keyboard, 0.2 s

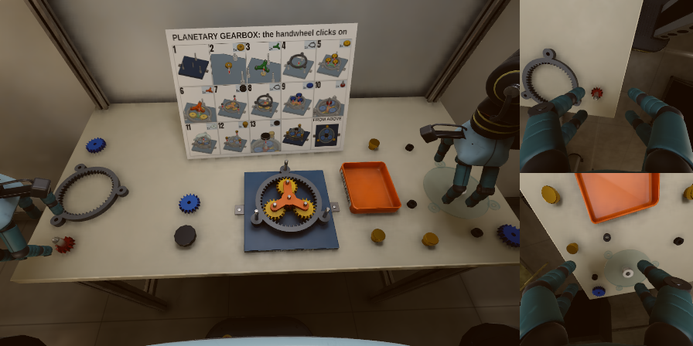R 377 407 269, 18 98 -4, 23 0 97, 82, tips 19 -49 131, 19 50 131, -19 50 131, -19 -50 132. L -371 404 159, 0 100 0, 19 0 -98, 57, tips 18 36 131, 19 -37 131, -19 -36 131, -19 36 131. Base. Head -1 56. Camera 539, 0 83 56, 100 0 0

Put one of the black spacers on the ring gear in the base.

R> f21 w1 x18 thumb 0 5 0 index 0 -4 0 middle 0 -4 0 ring 0 3 0 L> x1
